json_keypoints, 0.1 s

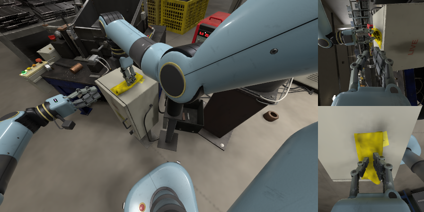R 551 -137 833, -2 1 -100, -95 -30 1, 13. L 531 16 869, 22 -97 -12, 6 14 -99, 15. Camera 132 -39 1194, 48 -32 -82, -55 -84 0
{"right": {"points": [552.8, -138.8, 952.6, 566.5, -132.2, 832.4, 535.0, -142.0, 832.8]}, "left": {"points": [504.3, 132.0, 883.0, 532.2, 18.3, 851.4, 530.0, 13.5, 885.6]}}

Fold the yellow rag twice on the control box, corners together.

{"right": {"points": [555.6, -148.7, 951.1, 569.2, -142.1, 831.0, 537.7, -151.9, 831.4]}, "left": {"points": [504.6, 131.7, 882.9, 532.4, 18.0, 851.3, 530.3, 13.2, 885.4]}}
